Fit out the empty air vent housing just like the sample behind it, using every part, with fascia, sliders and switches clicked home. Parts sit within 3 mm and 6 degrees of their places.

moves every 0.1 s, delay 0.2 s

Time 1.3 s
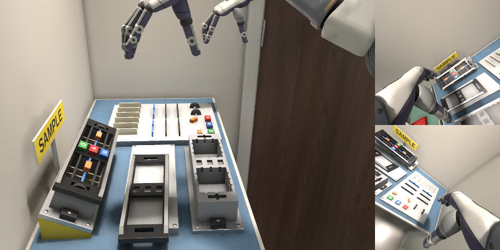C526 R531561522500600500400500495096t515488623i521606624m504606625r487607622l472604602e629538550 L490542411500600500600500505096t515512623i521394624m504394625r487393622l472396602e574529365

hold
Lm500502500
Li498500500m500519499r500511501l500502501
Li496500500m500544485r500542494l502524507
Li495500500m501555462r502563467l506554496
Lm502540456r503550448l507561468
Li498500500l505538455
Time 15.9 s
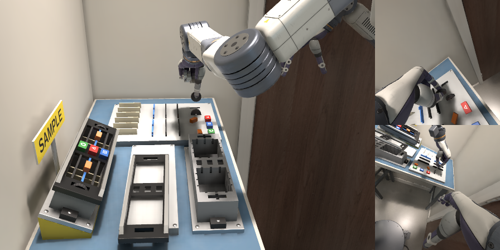C526 R591584516510598481403513521096t515488623i521606624m504606625r487607622l472604602e681576528 L509600510500600500505500400000t515463624i516445626m506455563r490457556l478458551e529547408

L503496443500499500500
L503496448
L504496454501500499500e513467464
L504497455e528490465
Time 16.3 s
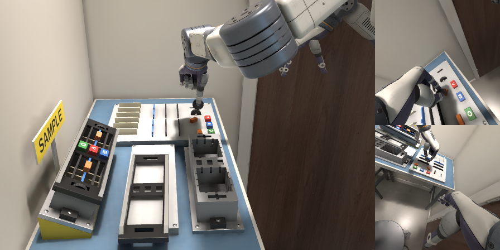C526 R591584516509598481403513521096t515488623i521606624m504606625r487607622l472604602e681576528 L510598489499600501507501400000t515463624i516445626m506455563r490457556l478458551e529532390

L504497448500499499500e542500461
L503496444500499500500e553510462
L503495445e562522469
L503499454e559530481
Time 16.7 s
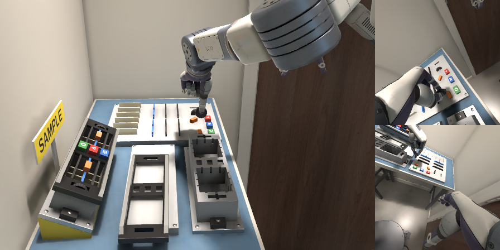C526 R591584516510598481403513521096t515488623i521606624m504606625r487607622l472604602e681576528 L512596471500600502507502400000t515463624i516445626m506455563r490457556l478458551e538524375

L502507468e543526492
L501513482
L500510493
hold
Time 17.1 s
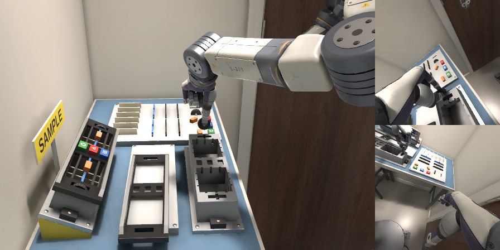C526 R592584516509598482403513521096t515488623i521606624m504606625r487607622l472604602e681576528 L513597454500600503507503400000t515463624i516445626m506455563r490457556l478458551e560533366

hold
hold
hold
hold
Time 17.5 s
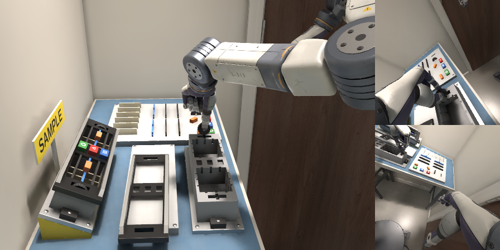C526 R591584516510598482403513521096t515488623i521606624m504606625r487607622l472604602e681576528 L513599453500600502507502400000t515463624i516445626m506455563r490457556l478458551e562535366

hold
L500500499500498501500
L501501499500496501500
L502502499
L502502500
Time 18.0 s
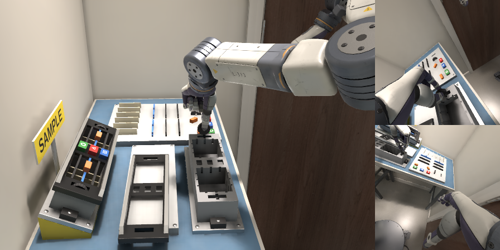C526 R591584516510598482403513521096t515488623i521606624m504606625r487607622l472604602e681576528 L512599453499600502509502400000t515463624i516445626m506455563r490457556l478458551e562535366

L500503500
L499503500
L500503500
L500503500t503488496
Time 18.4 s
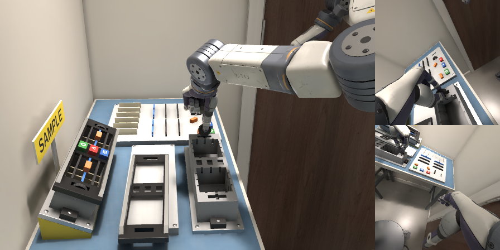C526 R591584516510598482403513521096t515488623i521606624m504606625r487607622l472604602e681576528 L513600453499600502511502401000t515463624i516445626m506455563r490457556l478458551e564535366

L500503500
L500502500
hold
L500501500
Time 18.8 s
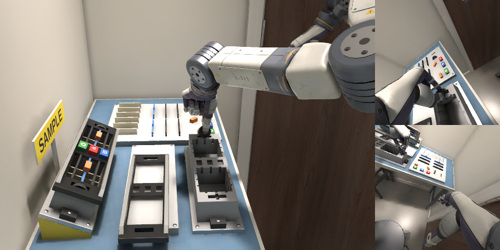C526 R591584516510598482403513521096t515488623i521606624m504606625r487607622l472604602e681576528 L513601453499600502510502401000t516463624i516445626m506455563r490457556l478458551e564536366

hold
hold
hold
L500503500
L500506500
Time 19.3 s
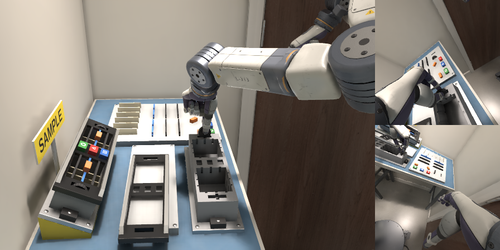C526 R591584516510598482403513521096t515488623i521606624m504606625r487607622l472604602e681576528 L513601453499600502510502401000t516463624i516445626m506455563r490457556l478458551e564536366

L500509500
L500508500t502491497i502510496
L500506500t500497499i500503499
L500502500t500501500i500499500
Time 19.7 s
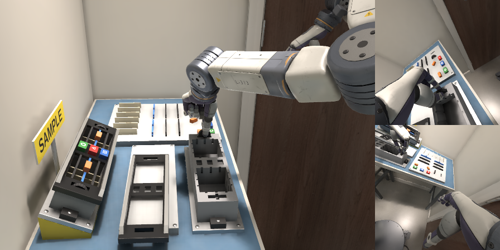C526 R591584516510598482403513521096t515488623i521606624m504606625r487607622l472604602e681576528 L513604453499600502511502401000t516463624i516445626m506455563r490457556l478458551e564537367

Lt500503500i499497500
Lt500505500i499495500
Lt500506500i499493499m500501505r500502504l501502503
Lt500506500m500501504r500501503l500501503
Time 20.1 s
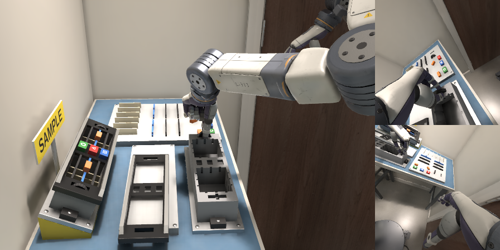C526 R591584516510598482403513521096t515488623i521606624m504606625r487607622l472604602e681576528 L513604453499600502510502401001t516465624i516443626m506455563r490457556l478458551e564537367

Lt499501500m500501508r500502507l500501504
Lt500499500i500499500m500500504r500501504l500501502
Li500501501m500499504r500500504l501503504
Lm500500502r500500502l501502503
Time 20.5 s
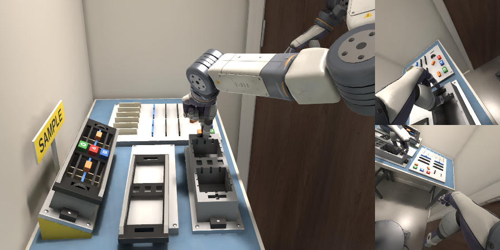C526 R591584516510598482403513521096t515488623i521606624m504606625r487607622l472604602e681576528 L513605453499600502510502401008t515470624i515436625m506457569r490459561l478459555e564537367

Lm500500502r500500502
Lm500500502r500500502l500500501
Lm500500502r500500502l500500501
Lr500501501
Lr500501501l500499501
hold
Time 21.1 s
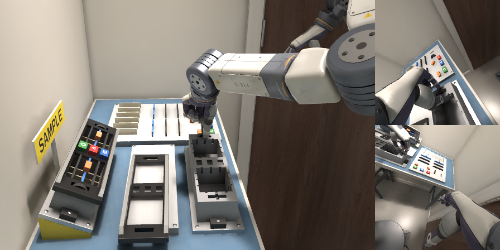C526 R591584516510598482403513521096t515488623i521606624m504606625r487607622l472604602e681576528 L513605453499600502510502401007t515469624i516437626m507456574r490459566l479462559e564537367

hold
L500491501
L500482503
L499479511
L498484522
L497494536
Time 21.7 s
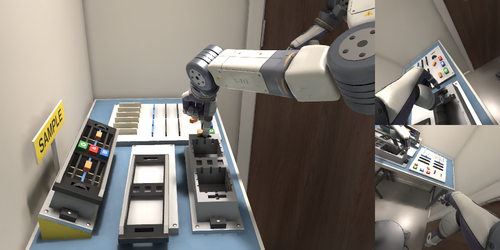C526 R591584516510598482403513521096t515488623i521606624m504606625r487607622l472604602e681576528 L513601453499600502510502401007t515469624i516437626m507456574r490460566l478461559e563536367

L497503545499501499500
L496509552499502499500
L496509555
L496509556500501501500
